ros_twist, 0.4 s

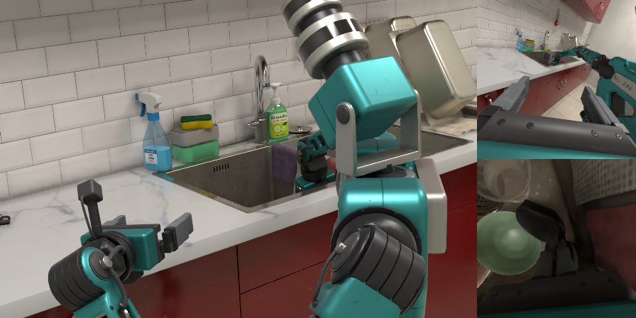R 176 -824 730, -3 -26 -96, -80 -57 18, 9. L 365 86 1059, -16 -99 -7, -98 15 9, 94. Camera 74 1079 1451, 15 -95 -28, -99 -14 -6

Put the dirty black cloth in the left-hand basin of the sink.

right_twist: {linear: {x: 0.000, y: 0.000, z: -0.001}, angular: {x: 0.00, y: 0.00, z: 0.01}}
right_gripper: {position: 0.038}
left_twist: {linear: {x: 0.000, y: 0.000, z: 0.000}, angular: {x: 0.00, y: 0.00, z: 0.00}}
left_gripper: {position: 0.094}
